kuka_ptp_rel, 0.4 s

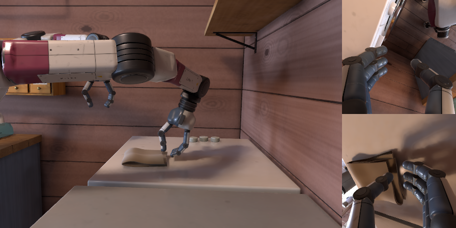R joints 109 35 68 58 -56 -86 66, 649 -271 34, -24 26 -94, 63 -70 -35, 18, tips 0 -20 146, 23 16 146, 0 16 146, -23 15 147. L joints 126 21 78 92 113 86 -133, 554 52 172, 0 0 -100, -94 35 0, 45, tips 0 32 145, 23 -30 147, 0 -30 147, -23 -30 147. Torso joints 154. Camera 47 -947 262, 66 74 -12, 75 -66 2

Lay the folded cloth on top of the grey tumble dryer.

R: PTP_REL {A1 6.78, A2 4.73, A3 -1.17, A4 14.72, A5 -6.67, A6 3.03, A7 8.67}
R: GRIP(16.0)
R: SET_thumb({thumb_x 0.0, thumb_y 1.2, thumb_z -1.1})
L: PTP_REL {A1 0.29, A2 0.08, A3 0.12, A4 0.09, A5 0.08, A6 0.14, A7 0.06}
L: GRIP(45.6)
SET_torso({t1 -1.3})
